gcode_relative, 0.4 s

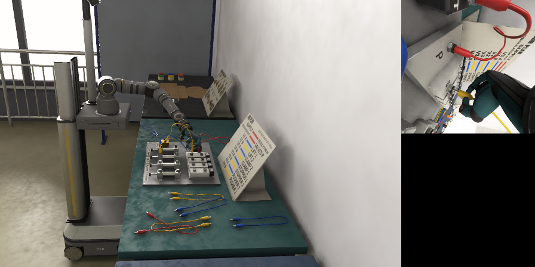R 538 -410 87, -24 -86 -46, 95 -30 6, 2, tips 13 28 90, 16 46 91, 5 38 53. Base. Camera 387 -1957 832, 11 92 -39, 99 -10 6

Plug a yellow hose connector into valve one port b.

G91 G1 X-0.1 Y-0.2 Z-0.5 A0.0 B0.0 C0.0 S0.6
M100 (thumb) -1.9 2.7 -1.8
M100 (index) 0.4 -2.8 -1.9
